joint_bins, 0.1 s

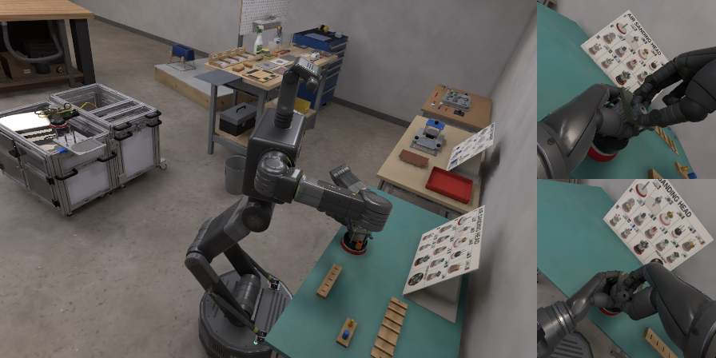R joints 88 8 -105 118 -132 94 -62, 355 43 946, 0 1 -100, 100 -7 0, 12, tips 12 32 123, 23 61 125, 6 58 124, -10 41 57, -22 41 52. L joints -15 10 -19 110 70 -13 21, 388 17 895, 33 -94 -9, -94 -33 1, 51, tips 16 -18 128, 27 -87 127, 3 -81 131, -13 -118 118, -30 -109 99. Torso joints 348. Base. Camera 105 -1127 1840, -9 82 -56, 97 21 14

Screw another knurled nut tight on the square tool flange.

126 118 132 112 146 146 160 0 128 128 128 128 128 128 128 128 128 128 128 128 128 128 128 128 127 129 129 127 127 129 95 128 128 128 128 128 128 128 128 128 128 128 128 128 128 128 127 128 128 128
